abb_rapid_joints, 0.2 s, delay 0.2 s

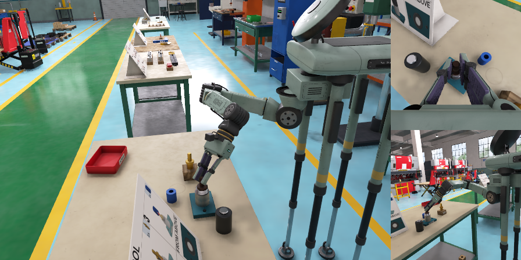R joints 21 100 -76 126 -115 75 67, 623 379 118, 52 50 -69, 69 -72 0, 15. Torso joints 617. Base. Camera 624 1212 702, 1 -90 -44, -100 1 -4
MoveAbsJ [21.1,100.0,-76.0,126.2,-115.3,74.9,67.4], vmax, fine, tool0;
g_MoveTo 15.5;
Set_torso [617.0];
Set_base [0.0,0.0,0.0];

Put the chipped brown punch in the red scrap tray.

MoveAbsJ [21.1,100.8,-74.6,125.6,-113.7,75.3,66.8], vmax, fine, tool0;
g_MoveTo 0.4;
Set_base [-0.1,0.0,0.0];
